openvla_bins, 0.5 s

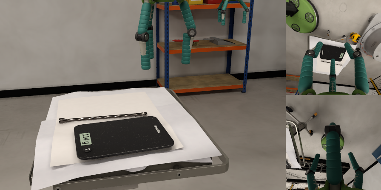R 336 -280 1228, 2 94 33, 58 -28 76, 102. L 28 -59 500, 2 94 33, -59 28 -76, 67. Camera 1150, -2 -94 -33

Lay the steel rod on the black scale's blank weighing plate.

128 128 128 128 128 128 255 115 153 157 128 135 130 162
